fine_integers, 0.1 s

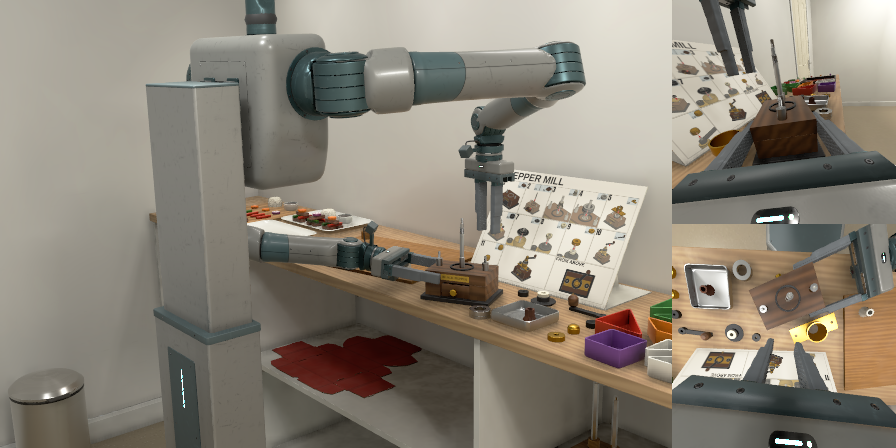R 597 -128 162, 0 0 -100, 12 99 0, 38. L 492 -79 58, 40 -91 -9, -92 -40 0, 100. Base. Camera -841 -1400 607, 59 78 -22, 79 -61 -3
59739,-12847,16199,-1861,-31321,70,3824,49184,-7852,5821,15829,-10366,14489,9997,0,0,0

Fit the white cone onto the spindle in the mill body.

59312,-6539,15435,657,-31443,12,3824,49297,-7856,5769,15882,-10309,14537,8994,-6,3,-1
